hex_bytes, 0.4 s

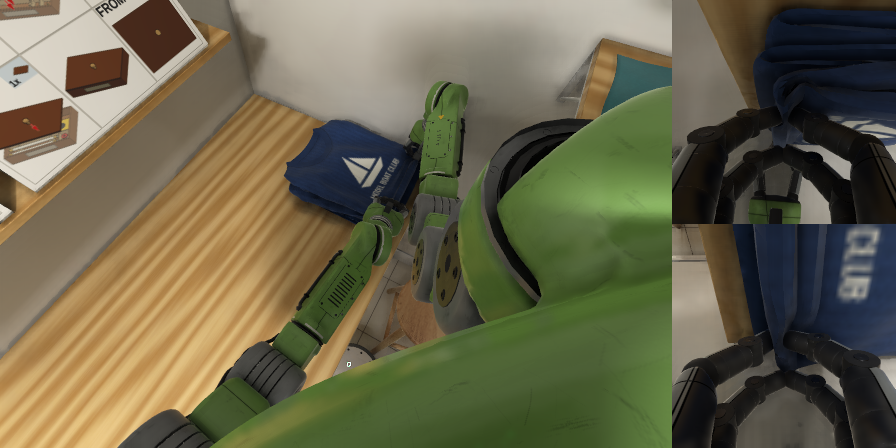R 247 750 631, 1 97 25, -89 -11 45, 2, tips 19 -11 146, 18 7 144, -18 6 144, -18 -5 143. L 145 742 433, 31 64 70, -90 -4 44, 1, tips 18 9 145, 18 -8 145, -18 -6 144, -18 5 144. Base. Camera 1626, 0 89 46, 100 0 0

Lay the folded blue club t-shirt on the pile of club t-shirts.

8037AC808800800800FFF80080080080080080080080080080080080080B7AB809800800800FFF800800800800800800800800800800800800800800800
